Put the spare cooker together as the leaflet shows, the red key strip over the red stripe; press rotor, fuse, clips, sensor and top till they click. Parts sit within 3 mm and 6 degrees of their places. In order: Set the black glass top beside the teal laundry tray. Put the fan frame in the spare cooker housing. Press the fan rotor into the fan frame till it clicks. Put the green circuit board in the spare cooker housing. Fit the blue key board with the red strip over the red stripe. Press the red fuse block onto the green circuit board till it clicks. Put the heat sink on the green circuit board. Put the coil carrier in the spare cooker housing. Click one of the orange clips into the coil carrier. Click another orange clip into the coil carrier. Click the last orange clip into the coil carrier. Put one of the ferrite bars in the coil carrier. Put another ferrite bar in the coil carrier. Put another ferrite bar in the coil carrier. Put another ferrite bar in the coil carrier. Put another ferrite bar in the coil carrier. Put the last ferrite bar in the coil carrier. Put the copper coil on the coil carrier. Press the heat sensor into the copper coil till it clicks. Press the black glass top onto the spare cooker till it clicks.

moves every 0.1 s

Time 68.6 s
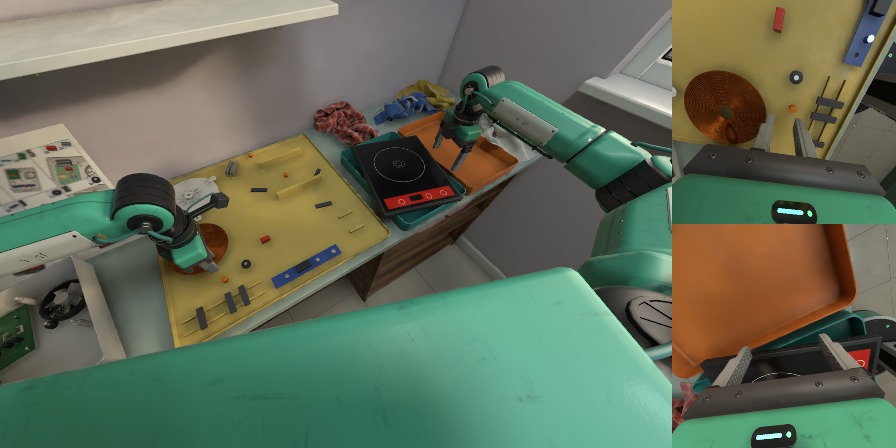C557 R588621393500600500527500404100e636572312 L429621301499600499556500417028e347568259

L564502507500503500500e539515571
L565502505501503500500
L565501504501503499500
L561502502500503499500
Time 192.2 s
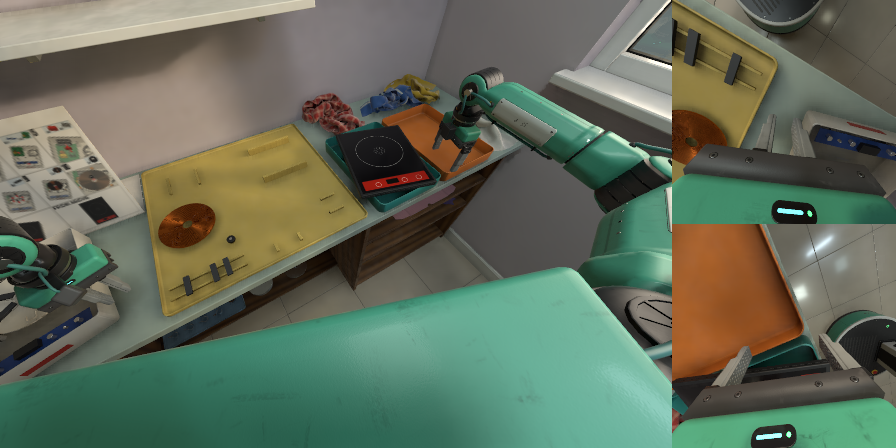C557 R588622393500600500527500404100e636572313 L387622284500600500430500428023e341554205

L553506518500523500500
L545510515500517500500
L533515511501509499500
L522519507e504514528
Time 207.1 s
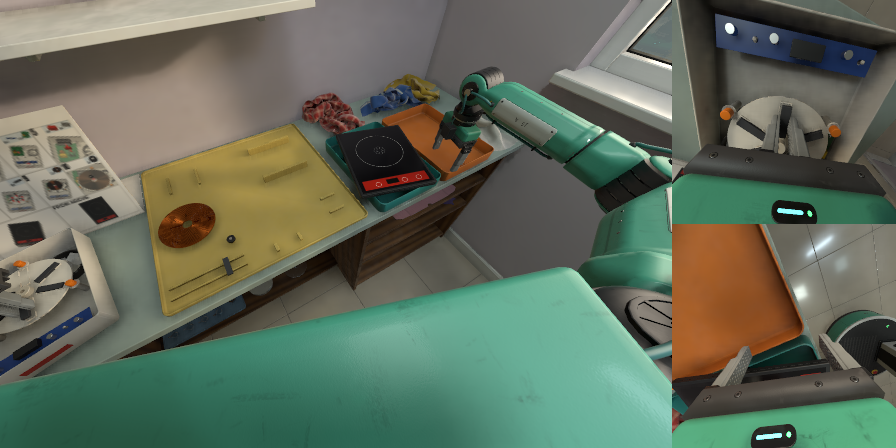C557 R588622393500600500527500404100e636572313 L333627277500600500428500431012e346546188

hold
hold
L500499500
L500500500
L501501500
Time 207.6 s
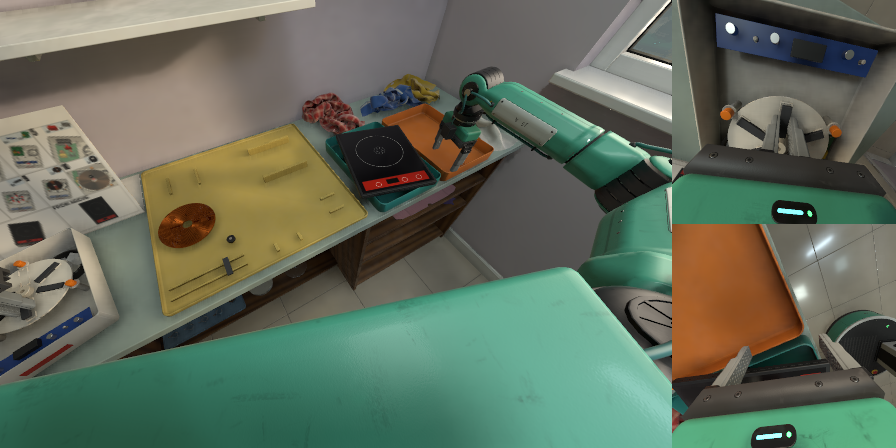C557 R588622393500600500527500404100e636572313 L333627277500600500428500431012e346546188

L501502500
L500503499
L500503499
hold
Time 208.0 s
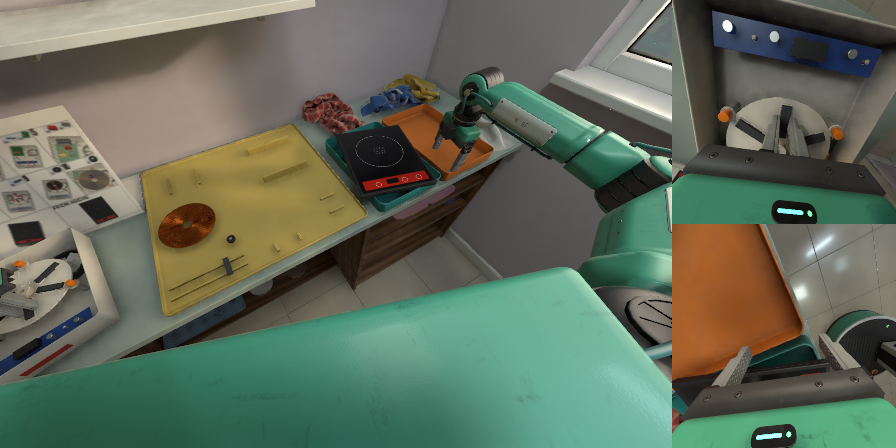C557 R588622393500600500527500404100e636572313 L333629277500600500428500431012e346546189

L500500500
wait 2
L500500499500500500514
L500500499500500500507
hold
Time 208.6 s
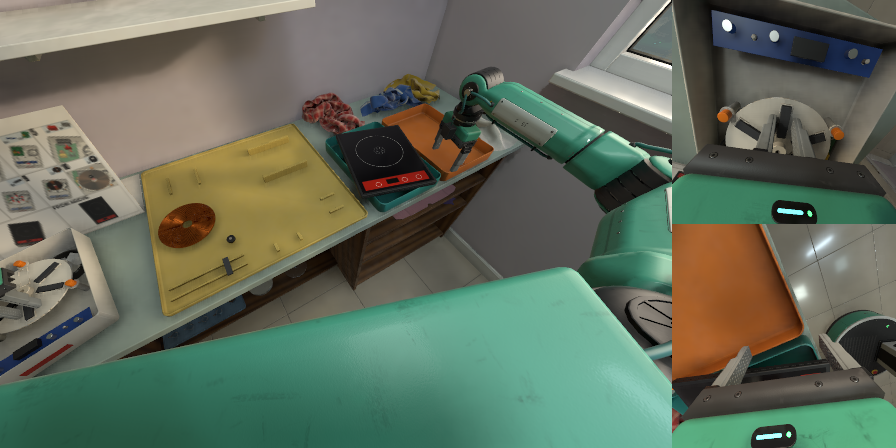C557 R588622393500600500527500404100e636572313 L333629277500600500428500431019e346546189

hold
L501498499
L501490499
L502482500
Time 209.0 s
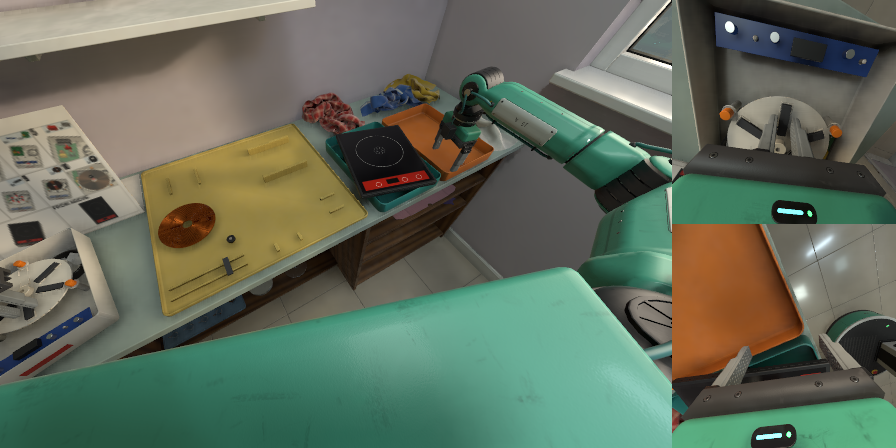C557 R588622393500600500527500404100e636572313 L333626277500600500428500431019e346546188

L507478501e501503496
L516478504500501500504
L533484509500502500500
L549492514500502500500
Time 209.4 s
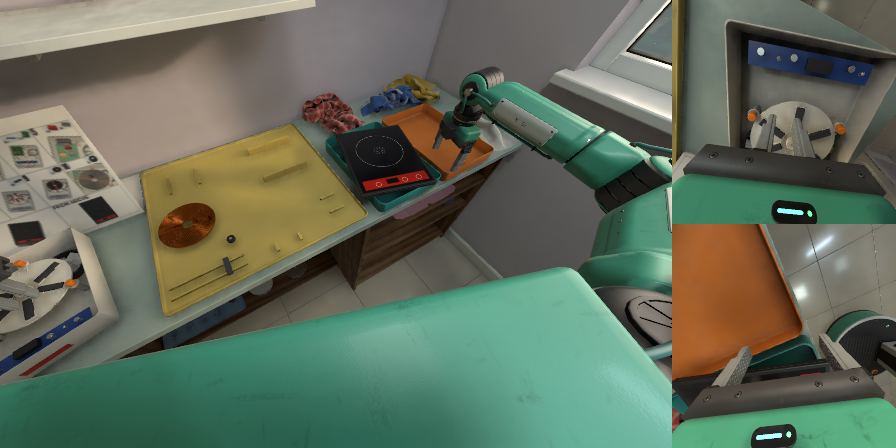C557 R588622393500600500527500404100e636572313 L343619280500600500426500432023e346546188

L559498516500503500500
L562501517500504500500
L563503518500505499500
L562504518500505499500
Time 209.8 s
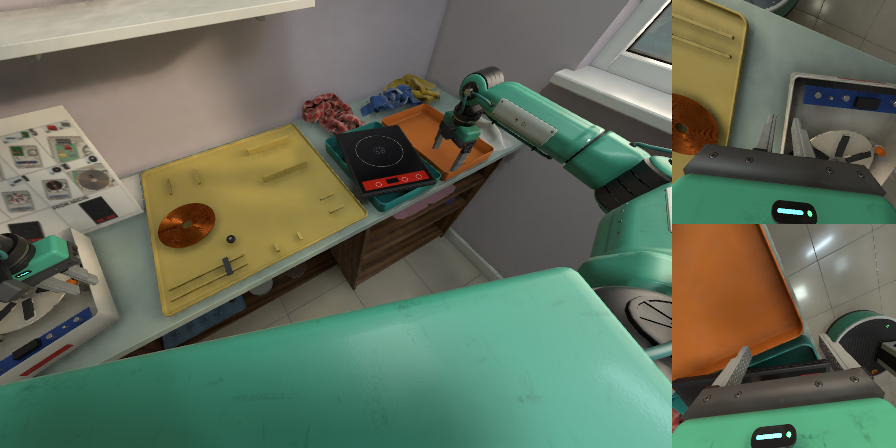C557 R588622393500600500527500404100e636572313 L366619287500600500423500436023e342551198

L563503518500505499500
L564503518500505500500
L564503518500504500500e496523560
L563503517501504499500
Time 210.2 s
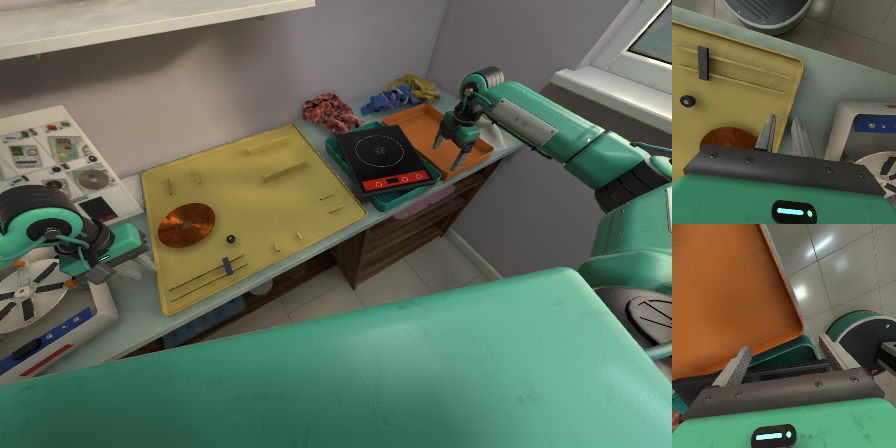C557 R588622393500600500527500404100e636572312 L398621296500600500418500442023e339560220

L563503517501505499500
L561505515500505500500
L555506514500504500500
L547509512
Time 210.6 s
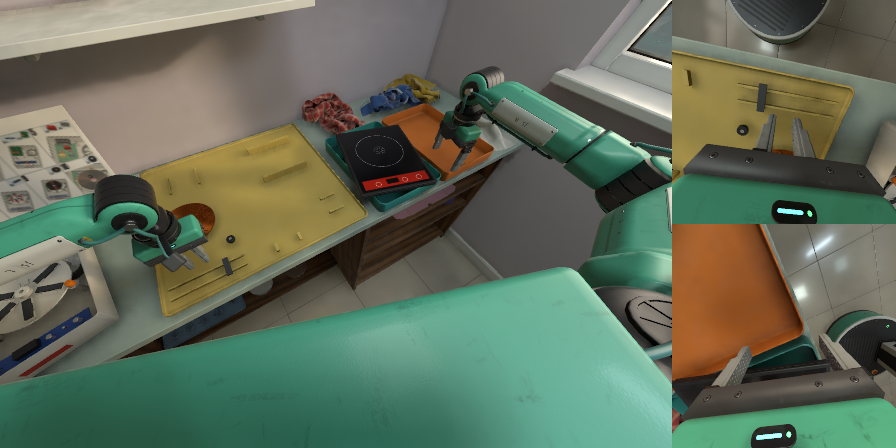C557 R588622393500600500527500404100e636572312 L420623302499600500415500448023e344571249

L534514509500501499500
L523518506
L511518502
L503515499
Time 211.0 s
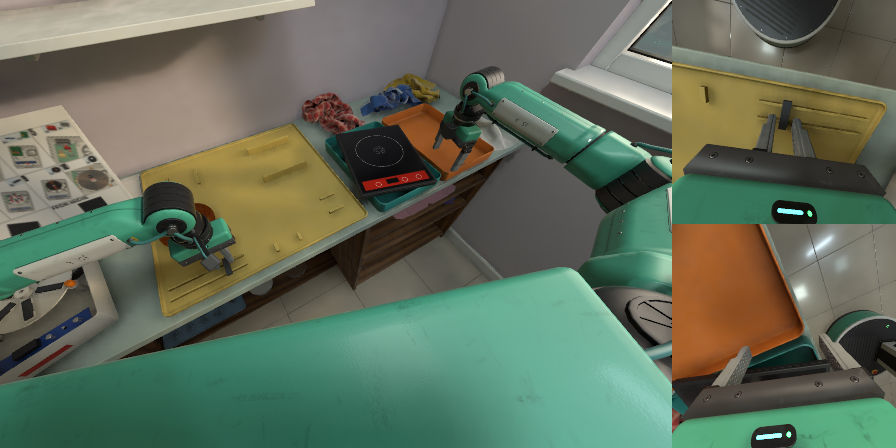C557 R588622392500600500527500404100e636572312 L431631306500600500414500448023e350578261

L500508499
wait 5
L499499499
hold
hold
L499500499
hold
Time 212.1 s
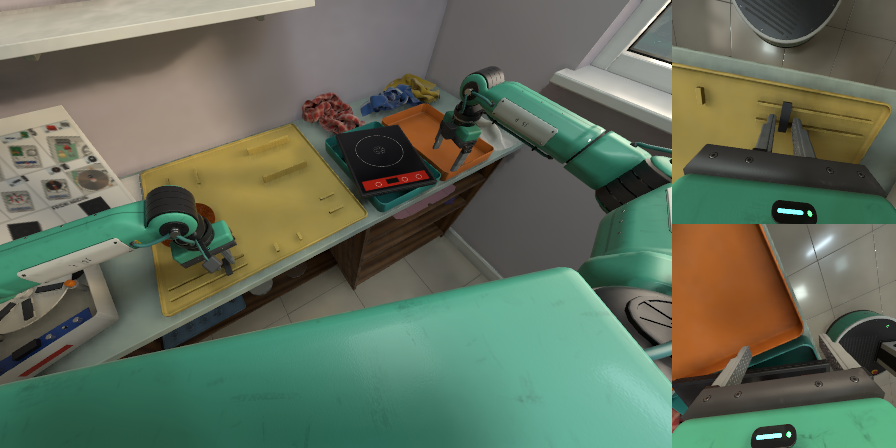C557 R588622392500600500527500404100e636572312 L431633306500600500414500448023e350579260

hold
L500502499
L499504498
L499506498
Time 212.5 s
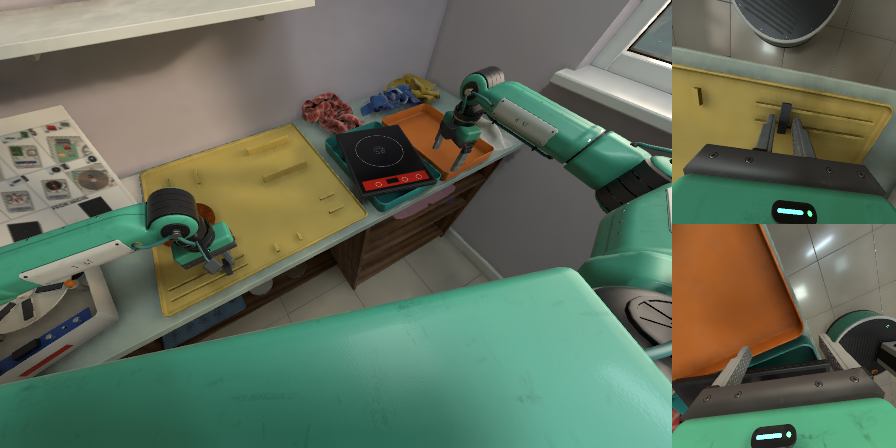C557 R588622392500600500527500404100e636572312 L431634305500600500414500448023e350579260

L499506499
L500504500
L500503500
hold
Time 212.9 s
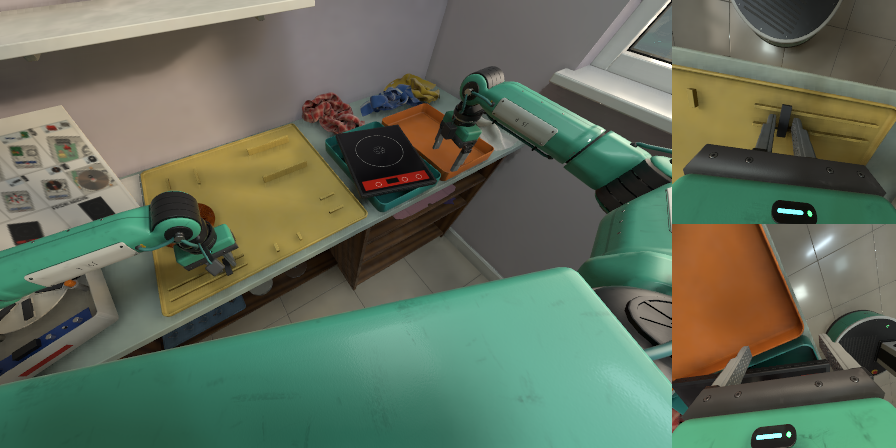C557 R588622393500600500527500404100e636572312 L431636306500600500414500448023e350580259

hold
L499499498500501500476
hold
L500499499
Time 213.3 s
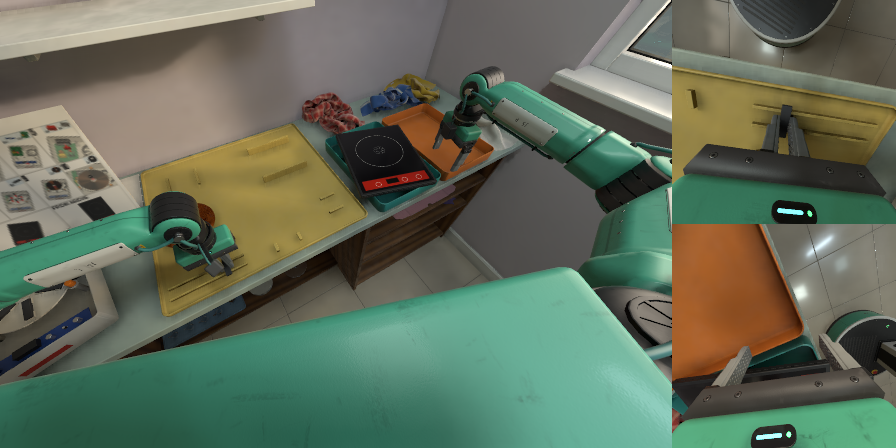C557 R588622393500600500527500404100e636572312 L431636305500600500414500449012e350580259

hold
hold
hold
L500491499
L499482499
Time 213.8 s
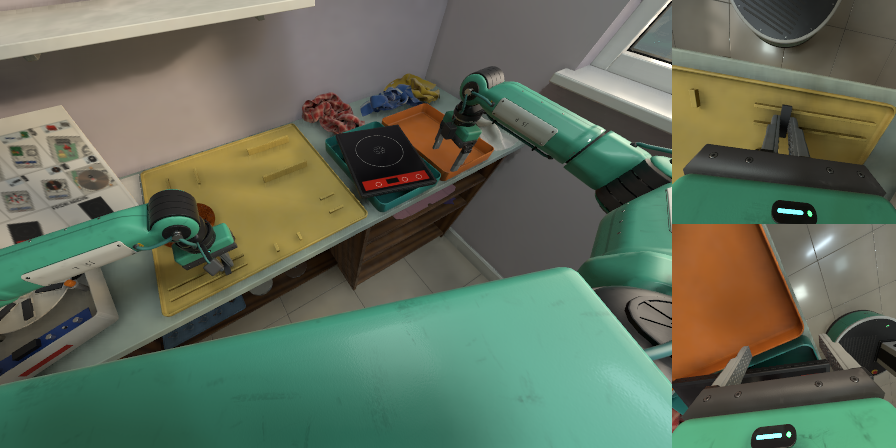C557 R588622392500600500527500404100e636572312 L431634305500600500414500449012e350580259

L497476499
L491475498
L475479497500499500500
L458484495500498500500
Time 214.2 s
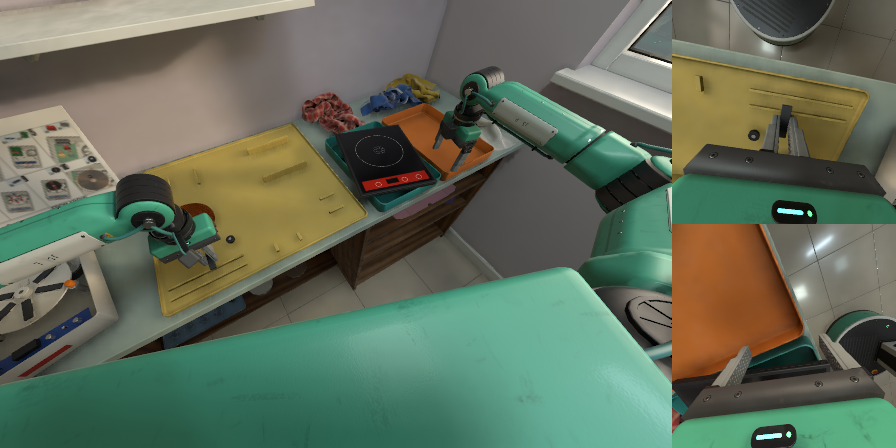C557 R588622392500600500527500404100e635572312 L425625305500600500414500449012e346574255

L445489494500497500500
L437493494500496500500
L435496493500496500500
L435496493500496500500
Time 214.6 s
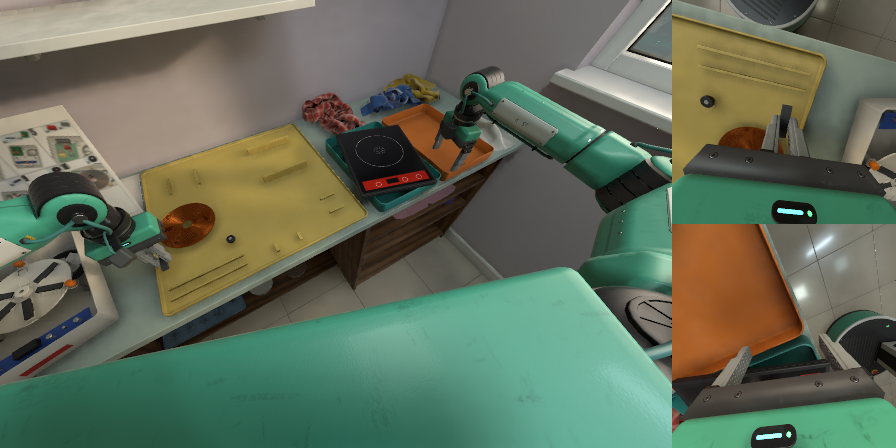C557 R588622393500600500527500404100e636572312 L396622302501600500417501444012e340565231

L434496493500496501500
L435496493500496501500
L437496493500496501500
L437496493500496501500
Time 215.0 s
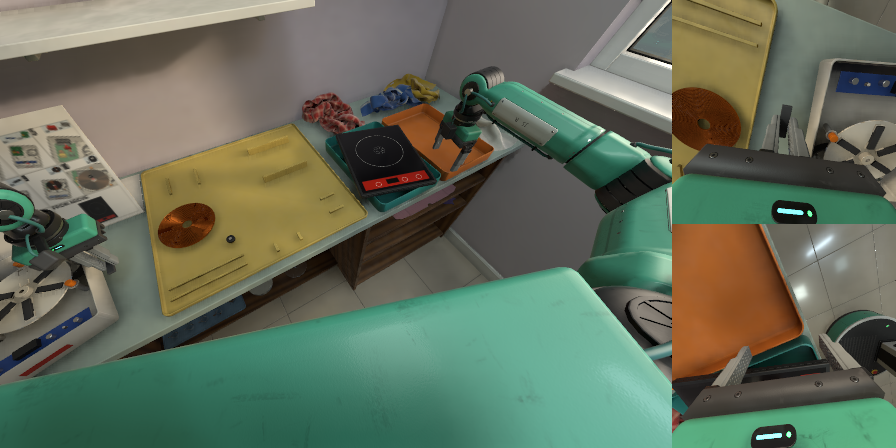C557 R588622393500600500527500404100e636572312 L368620300501600500421500439012e340557213

L437496494501496501500
L437495494500496500500
L437494493500496500500
L438495493500496501500
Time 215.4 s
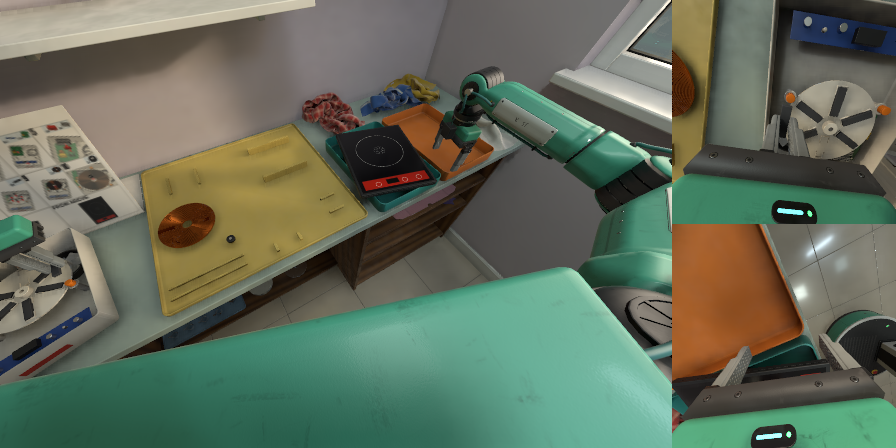C557 R588622393500600500527500404100e636572312 L340618297501600500425501434012e341554205

L442497493500496501500
L449500495500497501500
L458505496
L468511498
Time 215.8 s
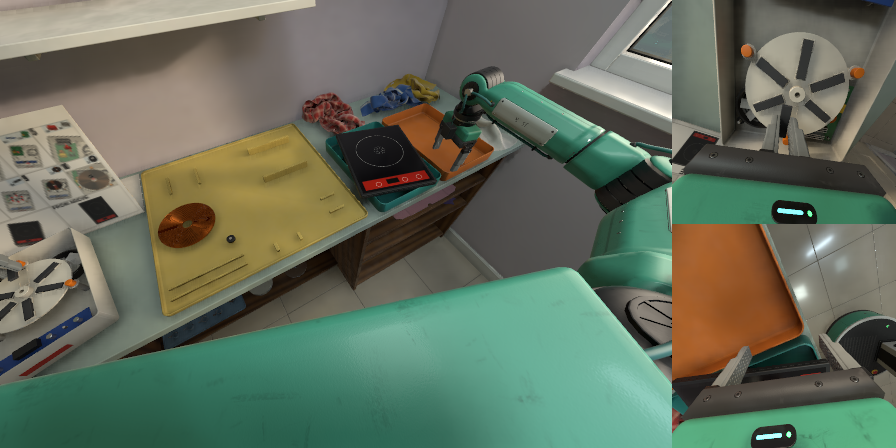C557 R588622393500600500527500404100e636572313 L319620295501600500427500432012e341553204

L481515499
L493516499
L499511499
L500506499
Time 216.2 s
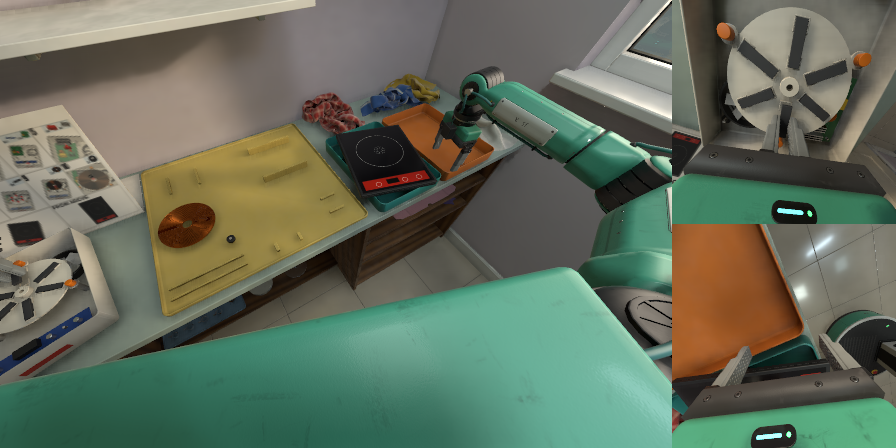C557 R588622393500600500527500404100e636572312 L315625295500600500427500432012e341555206

L501503500
L501502500
hold
hold
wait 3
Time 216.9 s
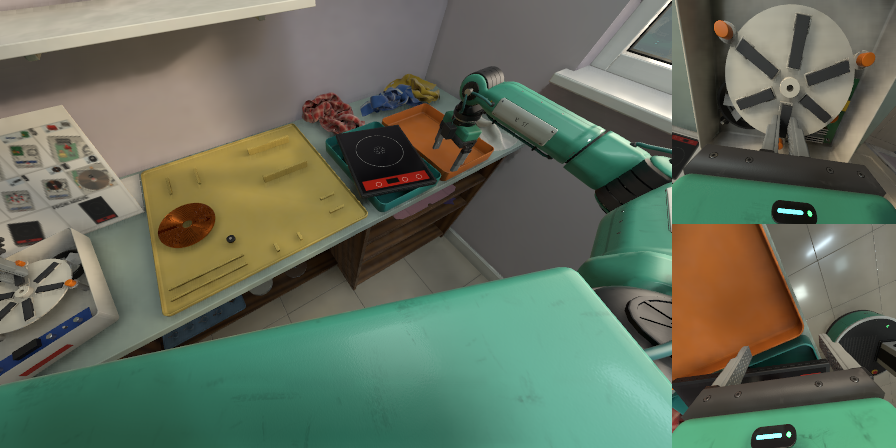C557 R588622393500600500527500404100e636572312 L315627295500600500427500432012e341555206

L502498499
hold
hold
hold
L500499500500499500500
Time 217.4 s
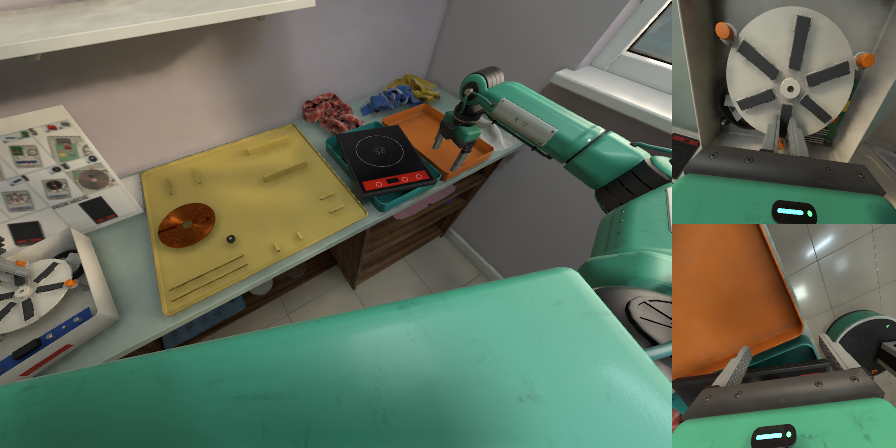C557 R588622393500600500527500404100e636572312 L316627295500600500427500432012e341555206

L500500500
L500501500
L500502500
L501502500
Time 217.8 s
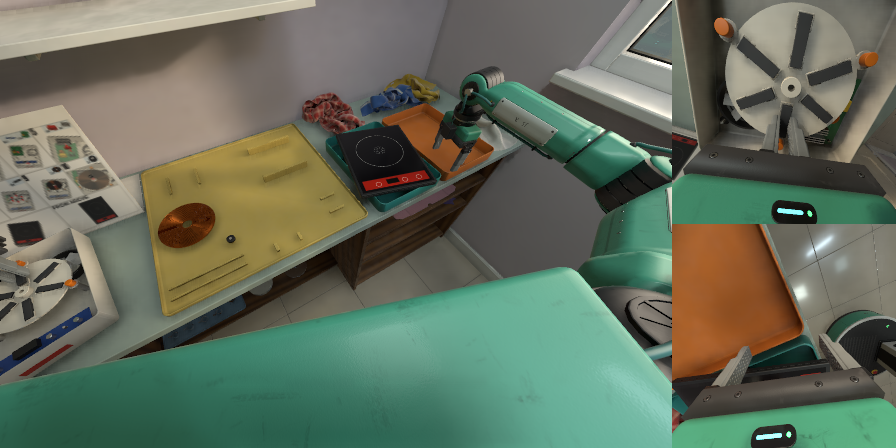C557 R588622393500600500527500404100e636572312 L315627295500600500428500431012e341555207

L501502499
L501502499
hold
hold
hold
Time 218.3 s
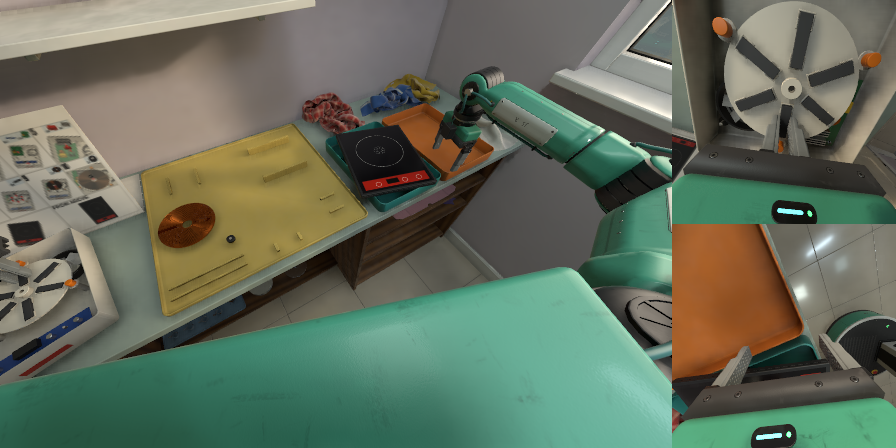C557 R588622393500600500527500404100e636572313 L315628295500600500427500431012e340555207

L501500499500500500515
L501500499500500500507
hold
hold
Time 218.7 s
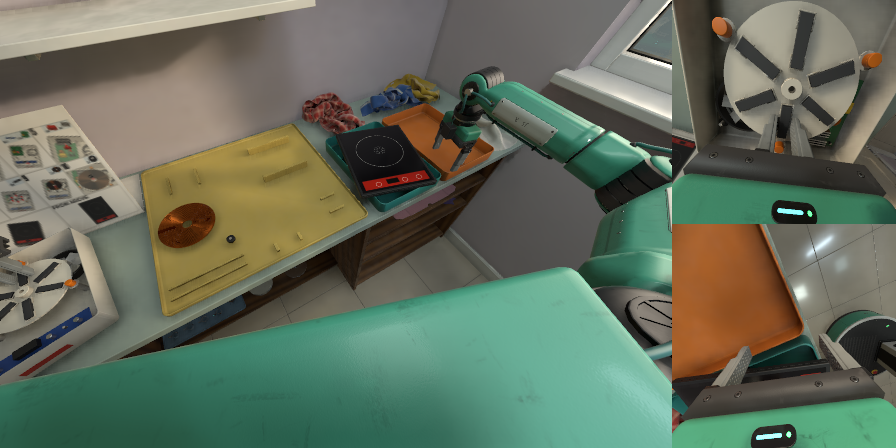C557 R588622393500600500527500404100e636572312 L316629295500600500428500431019e341555207

L500494499
L500487500
L503481501
L507478502
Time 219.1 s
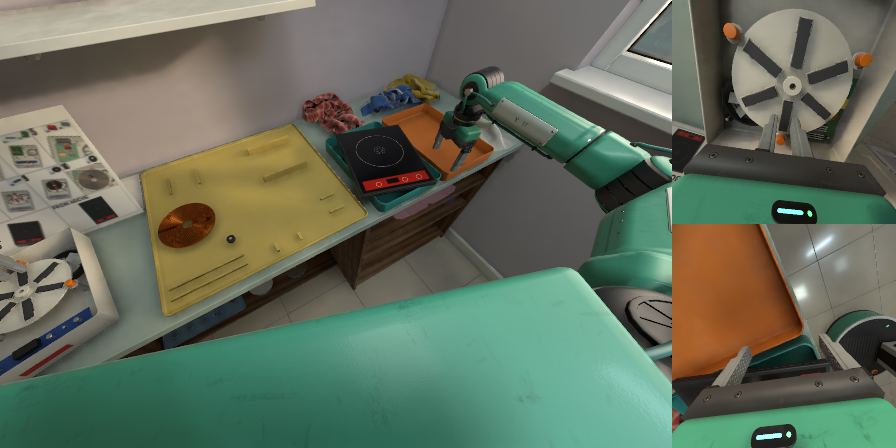C557 R588622393500600500527500404100e636572312 L316623296500600500427500431019e341555207

L517481507500500500540
L531487515500500500540
L544494522500499500540
L551499525500499500528
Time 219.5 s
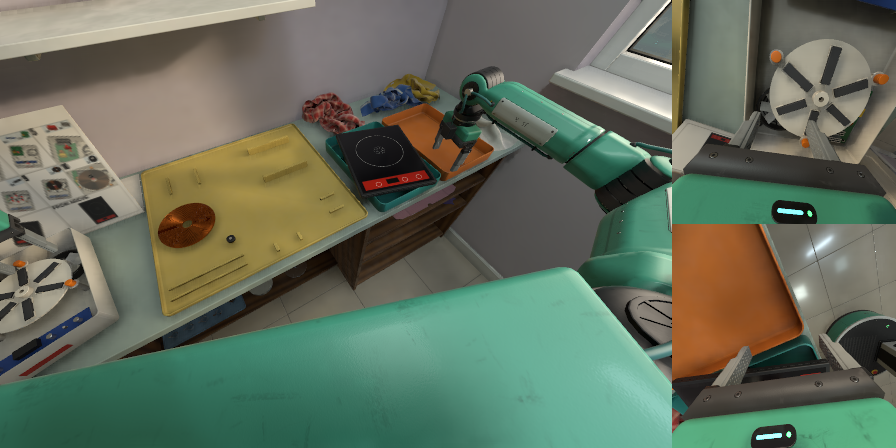C557 R588622393500600500527500404100e636572313 L331619303500600500428500430077e340556210

L554502526
L555503526500499500500
L556504527
L555505527
